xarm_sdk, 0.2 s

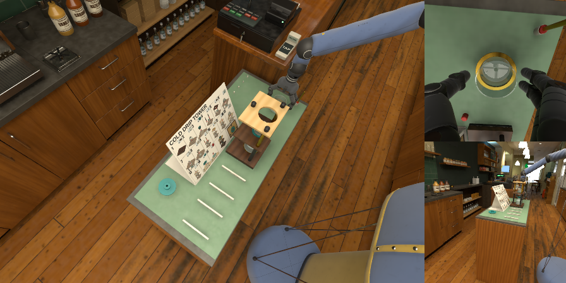R 653 -584 919, 0 0 -100, -100 0 0, 105, tips 0 -64 177, 15 63 178, -15 63 178. Base. Camera 583 354 1910, 21 -43 -88, -83 -56 8
arm.set_servo_cartesian([653.3, -583.7, 919.0, -179.9, 0.0, -89.9])
arm.set_gripper_position(584)
arm.move_thumb(0.0, -64.3, 176.7)
arm.move_index(15.2, 62.7, 178.1)
arm.move_middle(-15.2, 63.1, 178.1)
base.move(0.0, 0.0, 0.0)

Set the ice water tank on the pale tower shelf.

arm.set_servo_cartesian([653.8, -583.1, 919.3, -179.9, 0.0, -89.9])
arm.set_gripper_position(515)
arm.move_thumb(0.0, -56.9, 176.7)
arm.move_index(15.2, 58.3, 178.1)
arm.move_middle(-15.2, 58.6, 178.1)
